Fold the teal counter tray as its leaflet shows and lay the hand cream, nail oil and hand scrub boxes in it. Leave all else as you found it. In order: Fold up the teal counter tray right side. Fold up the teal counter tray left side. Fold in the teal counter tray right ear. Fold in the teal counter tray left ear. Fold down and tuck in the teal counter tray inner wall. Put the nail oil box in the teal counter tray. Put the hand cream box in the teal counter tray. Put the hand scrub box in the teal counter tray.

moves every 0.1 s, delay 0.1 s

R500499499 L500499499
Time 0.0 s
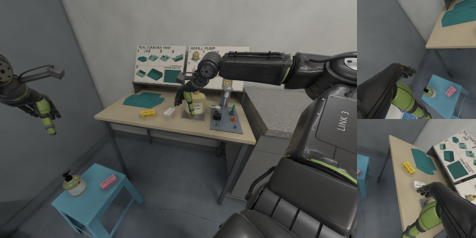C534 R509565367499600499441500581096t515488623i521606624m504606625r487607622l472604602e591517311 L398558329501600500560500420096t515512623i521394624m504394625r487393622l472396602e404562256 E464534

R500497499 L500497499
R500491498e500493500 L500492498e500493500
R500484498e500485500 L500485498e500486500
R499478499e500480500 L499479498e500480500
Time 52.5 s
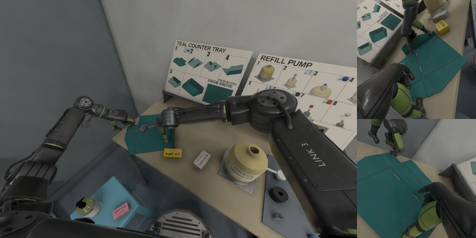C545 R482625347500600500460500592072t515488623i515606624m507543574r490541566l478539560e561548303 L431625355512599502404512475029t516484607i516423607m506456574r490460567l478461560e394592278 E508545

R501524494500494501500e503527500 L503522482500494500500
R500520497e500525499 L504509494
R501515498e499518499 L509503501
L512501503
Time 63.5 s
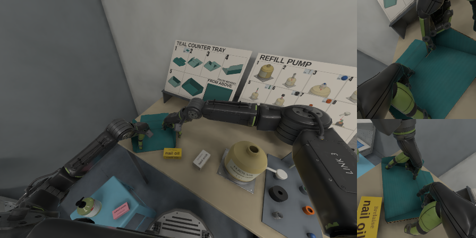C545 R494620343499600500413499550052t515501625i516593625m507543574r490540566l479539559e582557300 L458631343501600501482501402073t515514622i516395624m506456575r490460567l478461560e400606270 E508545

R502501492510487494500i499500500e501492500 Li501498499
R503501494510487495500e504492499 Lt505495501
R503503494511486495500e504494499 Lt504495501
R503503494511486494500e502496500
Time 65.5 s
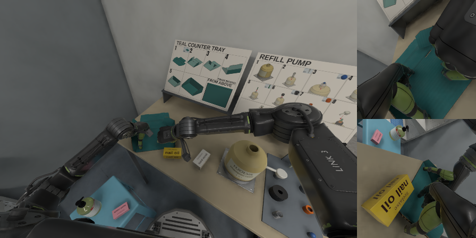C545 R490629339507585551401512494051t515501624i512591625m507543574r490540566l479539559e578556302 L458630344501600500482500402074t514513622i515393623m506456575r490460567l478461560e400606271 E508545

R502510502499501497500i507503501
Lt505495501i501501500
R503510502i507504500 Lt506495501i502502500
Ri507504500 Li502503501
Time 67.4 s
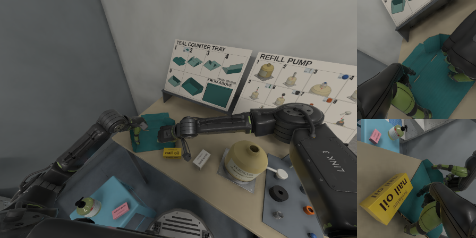C545 R490628339506585552401511494052t516501624i516592625m507543574r490540566l479539559e579556301 L454618343504600499481500402067t518509623i516398625m506456575r490460567l478461560e396601273 E508545

L461473509498503490500
L456485510498503490500
Ri506505500 L452496511498503490500
L450504512497503491500
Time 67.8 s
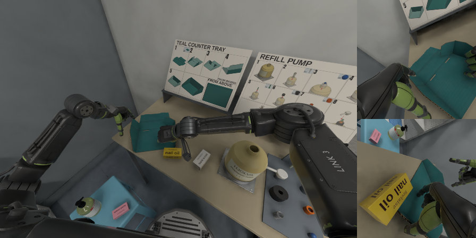C545 R490628339506585552401511494052t515501624i516592625m507543574r490540566l479539559e579556301 L438607347519598495476500403070t515512623i515398625m506456575r490460567l478461560e387592268 E508545

L463517511498502493500
L485534507
Rt500501500i505506500 L506542504
L518536503
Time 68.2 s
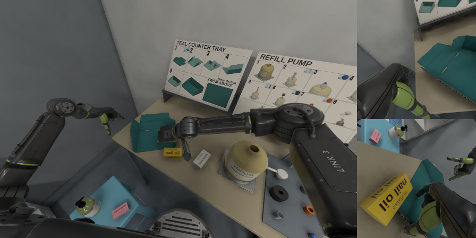C545 R491628339506585552401511494052t515501624i516592625m507543574r490540566l479539559e579556301 L423614351529595492473500404070t515512623i515398625m506456575r490460567l478461560e386593263 E508545

L524523505
L527509508
L525501509500504500500
L520499508500511500500
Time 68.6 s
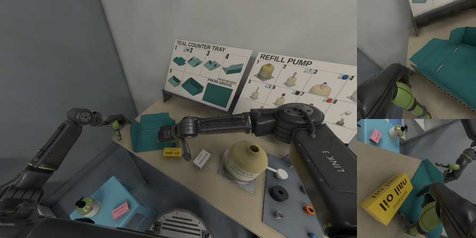C545 R490628339506585552401511494052t515501624i515592626m507543574r490540566l479539559e579556301 L432625353529595492474500404070t515512623i515398625m506456575r490460567l478461560e391599265 E508545

Ri505506500 L517495505501513502500i500495498
L516489499502511505500i500494498
L518485493503507507500i501493498
Ri505507499 L518484487504503508500i501494498
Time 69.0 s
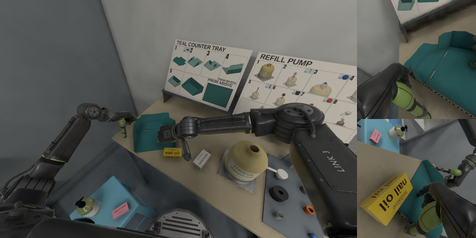C545 R490628339506585552401511494051t515501624i515591626m507543574r490540566l479539559e579556301 L440623355524596489458500409070t515512623i515398625m506456575r490460567l478461560e394598271 E508545

L517488483504501508500i501497499
Ri505507499 L513495479504501508500
L508500479503501506500
L502501480502500503500i501501501
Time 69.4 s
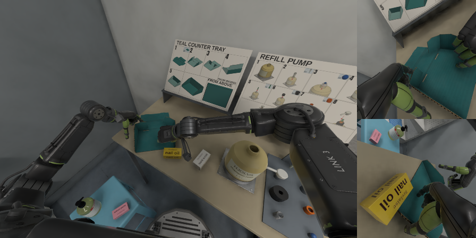C545 R490628339506585552401511494052t515501624i515592625m507543574r490540566l479539559e579556301 L446618348511599494456500410073t515512623i515391622m506456575r490460567l478461560e392597270 E508545

L499500484i501502501
L498500488i501503501
Ri505507500 L498500492i501504501
Li501504501
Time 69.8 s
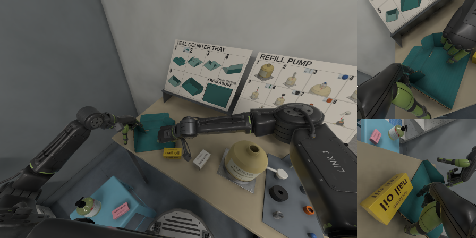C545 R490628339506585552401511494052t515501624i515592625m507543574r490540566l479539559e579556301 L446618341509600497456501410074t515512623i515391622m506456575r490460567l478461560e388596264 E508545

Li501502501
Ri505507499
Li500502501
hold
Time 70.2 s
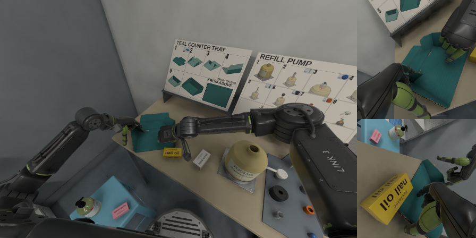C545 R490628339506585552401511494052t515501624i515592626m507543574r490540566l479539559e579556301 L446618340509600496456501410072t515512623i516394623m506456575r490460567l478461560e388596264 E508545

hold
L500502502
L499502502
hold
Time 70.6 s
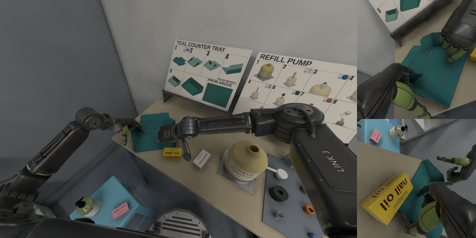C545 R490628339506585552401511494052t515501624i515593625m507543574r490540566l479539559e579556301 L446619340509600496456500410071t515512623i516395624m506456575r490460567l478461560e388596264 E508545

hold
hold
Li499501500
Li499502500
L500500502t500491502i499506502
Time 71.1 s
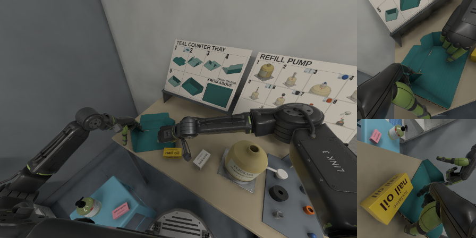C545 R490628339506585552401511494052t515501624i515593625m507543574r490540566l479539559e579556301 L446619340509600496456500410071t515512623i516396624m506456575r490460567l478461560e388596264 E508545

L499495510t500485502i500504502
L498488521499499501500
L499478532498495502500t500492500i500499500
L502473540497490503500
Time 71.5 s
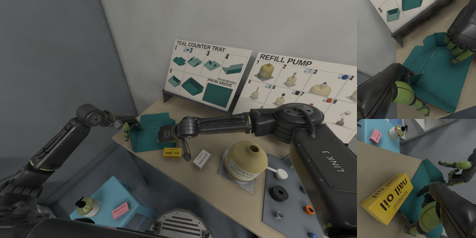C545 R491628339507585552401511494052t515501624i515592625m507543574r490540566l479539559e579556301 L445616345508600496456500410057t515500625i515401626m506456575r490460567l478461560e389595268 E508545

L512483545497487504500
L521497548497487505500t500507499i500505501r500500499
L526504549497488505500t500489501i501523502m500500497r500500497l501500498
L526507549498488504500t500498497i500509500m500500499r500500499l501500500
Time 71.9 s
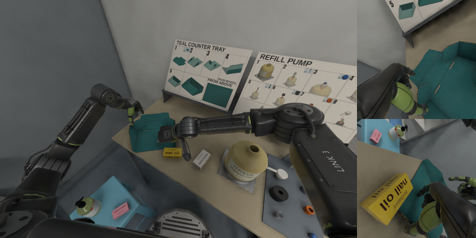C545 R490628339506585552401511494052t515501624i515592625m507543574r490540566l479539559e579556301 L449610363504600491472493404055t515498625i515400625m506456575r490460566l478461560e402593288 E508545

L523514547498488504500t500494491i500506493m500500501r500500501
L519522544499490504500t500495484i500503485l500500501
L511534535t501492485i501509483m500500501
L503542525t501488498i501512497m500500498r500500499l500500499
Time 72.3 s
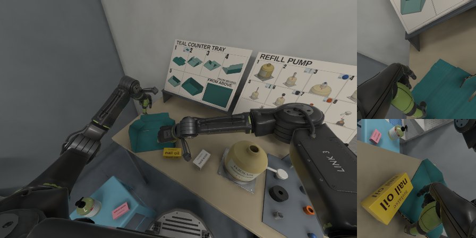C545 R490628339506585552401511494052t515501624i515593625m507543574r490540566l479539559e579556301 L459615383500599487489487401038t515489617i515416619m506456574r490460566l479461560e421590304 E508545

Ri505506500 L498530513501499500500t500499497i500502495m500500499r499500500l500500499
L498512503t500495498i501505498m500500499r500500499
Lt500487493i502512493m500500497r500500497l500500498
Lt500502497i500497498m500500501r500500501l500500501
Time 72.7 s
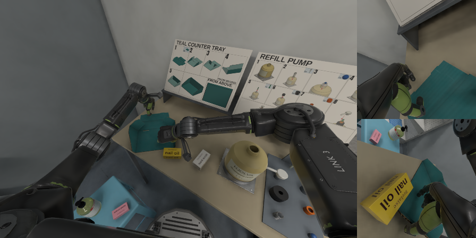C545 R490628339506586551401511494052t515501624i515593625m507543574r490540566l479539559e579556301 L460627390499599487491487401027t516482610i516425611m506456573r490460566l479461559e427591305 E508545

L499501500t500507499i499493499
R501512499 L499505500r500500502
R501514499 L500509499
R501515500 L500511499
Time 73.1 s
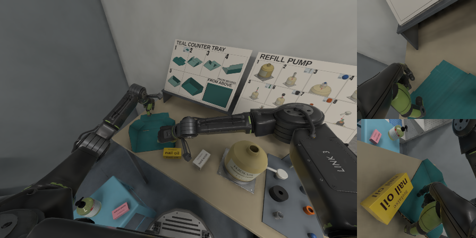C545 R490628339506585552401511494052t515501624i515593625m507543574r490540566l479539559e579556301 L460628390499599488491488401028t516483607i516423607m506456574r490460566l478461560e427592305 E508545

R502516500i506507500 L500511499
L500509499
L499507498
R502516501i507508499 L499504495
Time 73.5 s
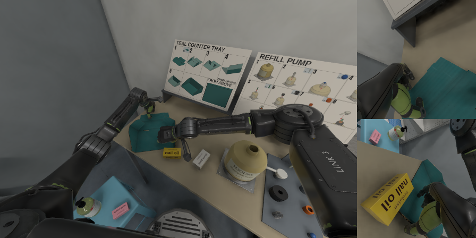C545 R490629339505585552401510494051t515501624i514592626m507543574r490540566l479539559e579557301 L460632390499599488491488401030t516484607i516422607m506456574r490460566l478461560e427593304 E508545

L500502491
Ri508508499 L501501488
L501500488
L500499492
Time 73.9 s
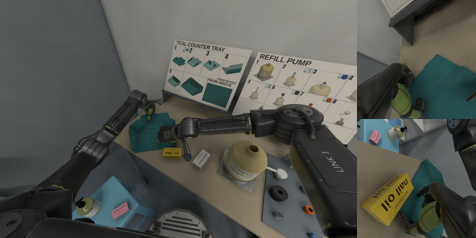C545 R490629339505585552401509493051t515501624i514592625m507543574r490540566l479539559e579557301 L460633386499599489491489401031t516484607i516420608m506456574r490460566l478461560e424596301 E508545

L500497496i501506499
Ri508509500 L500495497i501509499
Ri509509500 L500493498i502511498
L500495497i502512498
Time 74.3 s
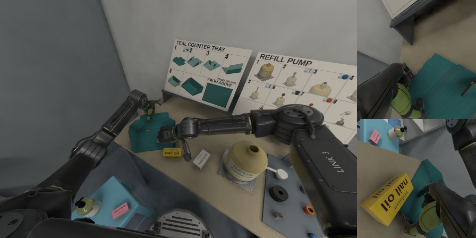C545 R490629339504585552401509493052t515501624i514591625m507543574r490540566l479539559e579557301 L460631384499599489491488401034t516484607i515415609m506456574r490460566l478461560e423596300 E508545

L500496497i502514497
Li502515497
Ri509510499 Li503516496
Li503517496
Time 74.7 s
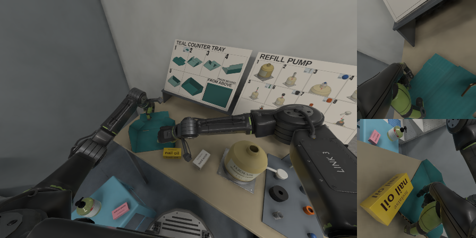C545 R490629339504585552401509493051t515501624i515591626m507543574r490540566l479539559e579557301 L460629384499599489492489401033t516484607i515416609m506456574r490460566l478461560e423595301 E508545

hold
Li503518495
L501499495i503518495
L501496493i503519495
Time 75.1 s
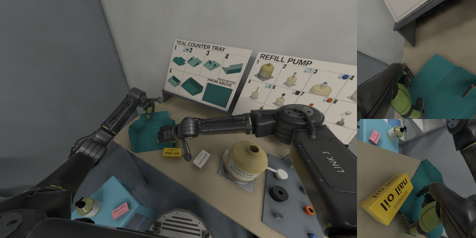C545 R490628339504585552401509493052t515501624i515592626m507543574r490540566l479539559e579557301 L460629385499599489492489401032t516484607i515417608m506456574r490460566l478461560e423595301 E508545

Ri509511499 L502495492i503519495
L502496490i503519494
Ri508511499 L502496488
L502497487i503518495
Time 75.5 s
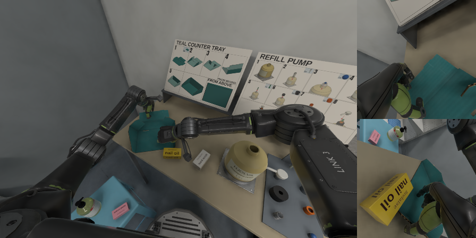C545 R490628339504585552401509493052t515501624i515592626m507543574r490540566l479539559e579557301 L461625384500599490492490401031t516484607i516420607m506456574r490460566l478461560e422595301 E508545

L503498485
L503500484
L502501484i501506502
L501499487498502500500i500501503
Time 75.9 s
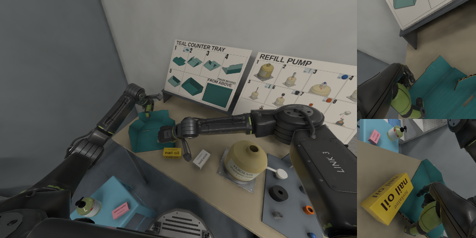C545 R490629339505585552401509494052t515501624i515592626m507543574r490540566l479539559e579557301 L461620380500599490492490401023t516484607i519435601m506456574r490460566l478461560e420595300 E508545

L498491495498506500500i499496504
L496483503499510500500i498492506
Ri508511498 L496485505500508500500i498490505
Li498490502
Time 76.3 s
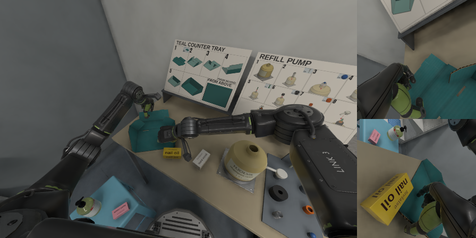C545 R490628339505585552401509494052t515501624i515592626m507543574r490540566l479539559e579557301 L461616377499599489484489402025t516484607i518433605m506456574r490460566l478461560e418593300 E508545

hold
hold
Ri508510499
Li500499500
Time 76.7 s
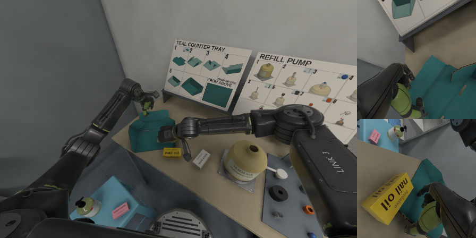C545 R490629339505585552401509494052t515501624i515593625m507543574r490540566l479539559e579557301 L461614377498599489481488403030t516484607i516422608m506456574r490460566l478461560e418592301 E508545

hold
Ri508510500
hold
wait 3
R501516500i508510498 L491502511500506500500t499506508i499491513
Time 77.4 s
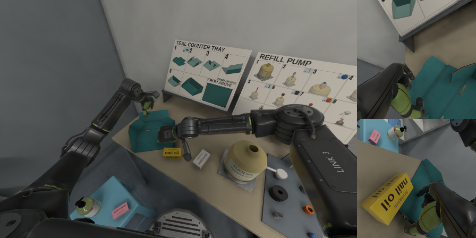C545 R490628339505585552401509494052t515501624i515592626m507543574r490540566l479539559e579557301 L461614377498599489481488402030t516484607i516422608m506456574r490460566l478461560e418592301 E508545

R501515500 L483503519501512499500t500513516i499479518
L480503518502514499500t500520515
L482503512502515499500t500514509
L483504508502515499500t501508502i500499500
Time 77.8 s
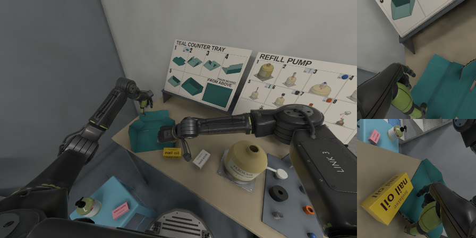C545 R490628339505585552401509494052t515501624i515592625m507543574r490540566l479539559e579557301 L456615383497599490467490406054t516497622i515402625m506456574r490460566l478461560e417590302 E508545

L484505506502514499500t499503500
L484508504502514499500
L484510502502515499500
L484511500501515499500
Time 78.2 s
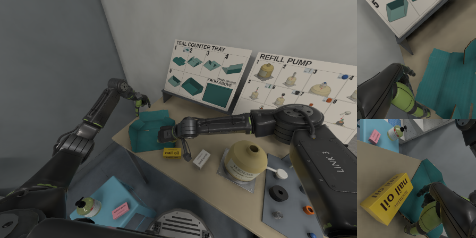C545 R490628339505585552401510494052t515501624i515593625m507543574r490540566l479539559e579557301 L449618386497600494447493416062t515506624i515401625m506456574r490460566l478461560e414588301 E508545

Ri507510499 L484511499501514498500
L485511498501514498500
L487511497501515499500
L492507493502516499500
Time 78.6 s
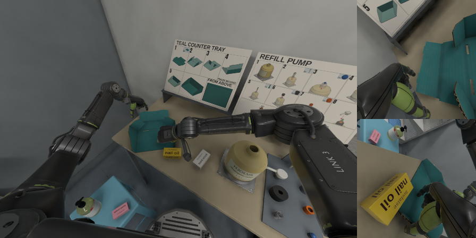C545 R490628339505585552401510494052t515501624i515592625m507543574r490540566l479539559e579557301 L442622385498600496430496429063t515506624i515401625m506456574r490460566l478461560e412588300 E508545

L496503488502517498500
L498501486501518499500
L498503485499518500500
L500512484498516501500i505505503
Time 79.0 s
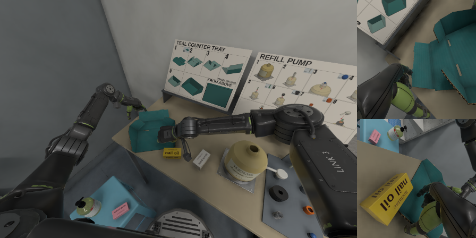C545 R490628339505585552401510494052t515501624i515592625m507543574r490540566l479539559e579557301 L440623382499600500414500449065t515506624i510396623m506456574r490460566l478461560e411588299 E508545

L501520482497513502500i506508504
L504522478i508512505
L503504482i504507502
R502514499 L502493485499499502500
